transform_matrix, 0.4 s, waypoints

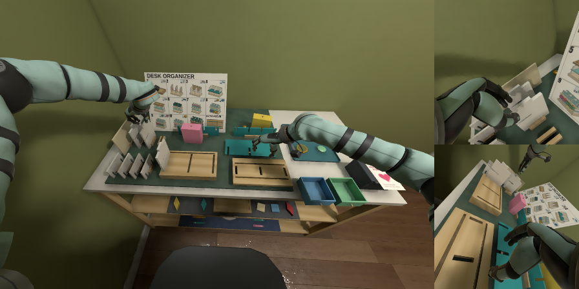R 509 -170 912, 0 0 -100, 50 87 0, 54, tips 12 6 104, 17 73 105, 3 73 105. L 616 352 974, 26 1 -97, -1 -100 -1, 22, tips 13 -22 104, 17 -56 105, 3 -56 105. Base. Camera 134 3 1383, 66 3 -75, 4 -100 0
right matrix: -0.866 0.500 0.004 0.509 0.500 0.866 0.003 -0.170 -0.002 0.004 -1.000 0.912; gripper: 0.054; thumb: 0.012 0.006 0.104; index: 0.017 0.073 0.105; middle: 0.003 0.073 0.105
left matrix: 0.966 -0.008 0.260 0.616 -0.011 -1.000 0.008 0.352 0.260 -0.011 -0.966 0.974; gripper: 0.022; thumb: 0.013 -0.022 0.104; index: 0.017 -0.056 0.105; middle: 0.003 -0.056 0.105
base: 0.000 0.000 0.000

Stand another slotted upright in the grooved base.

right matrix: -0.866 0.500 0.003 0.509 0.500 0.866 0.004 -0.170 -0.001 0.005 -1.000 0.912; thumb: 0.013 0.006 0.104; index: 0.018 0.072 0.105; middle: 0.003 0.072 0.105
left matrix: 0.967 -0.014 0.256 0.641 -0.015 -1.000 0.002 0.371 0.256 -0.006 -0.967 0.948
